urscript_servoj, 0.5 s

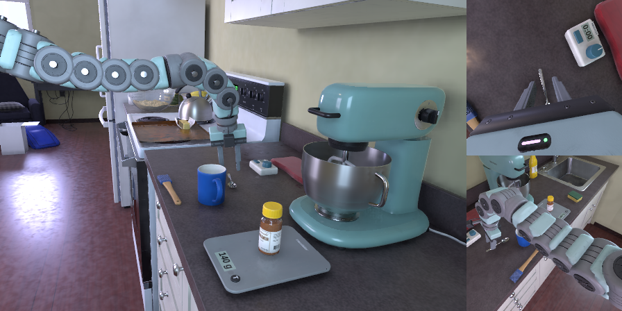R joints -17 23 12 7 20 -30 -78, 823 54 42, 19 17 -97, 95 -27 13, 40. Torso joints 458. Base. Camera 441 -856 406, 37 87 -31, 92 -38 5
servoj([-0.2950, 0.3996, 0.2115, 0.1286, 0.3406, -0.5213, -1.3660])
rq_move(162)
set_torso([0.458])
set_base([0.000, 0.000, 0.0000])

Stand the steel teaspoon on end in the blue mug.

servoj([-0.2921, 0.3929, 0.2133, 0.1346, 0.3553, -0.5210, -1.3574])
